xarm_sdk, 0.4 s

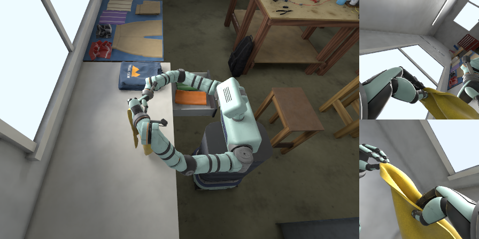R 614 14 1165, -26 95 -17, 96 27 0, 0, tips 14 34 102, 17 48 104, 4 46 103. L 640 55 1305, 32 -59 -74, -36 65 -67, 0, tips 14 -32 105, 18 -43 106, 4 -39 105. Base. Camera 514 521 1932, -9 -53 -85, -100 7 6
right.set_servo_cartesian([613.9, 13.9, 1165.4, 179.5, -80.0, 106.0])
right.set_gripper_position(3)
right.move_thumb(13.7, 34.1, 102.1)
right.move_index(17.5, 47.6, 103.9)
right.move_middle(3.6, 46.5, 102.5)
left.set_servo_cartesian([639.7, 55.2, 1305.4, -138.0, 0.0, -151.4])
left.set_gripper_position(0)
left.move_thumb(14.0, -31.7, 104.9)
left.move_index(18.0, -43.0, 105.8)
left.move_middle(3.5, -39.2, 105.1)
base.move(0.0, 0.0, 0.0)

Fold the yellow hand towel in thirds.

right.set_servo_cartesian([610.3, 12.3, 1141.2, 179.6, -79.8, 106.0])
right.set_gripper_position(7)
right.move_thumb(13.6, 32.8, 103.4)
right.move_index(17.0, 44.8, 104.1)
right.move_middle(3.7, 47.5, 104.1)
left.set_servo_cartesian([639.4, 55.5, 1306.4, -137.9, -0.1, -151.4])
left.move_thumb(17.7, -67.9, 84.1)
left.move_index(14.6, -16.3, 90.8)
left.move_middle(4.6, -27.7, 97.8)
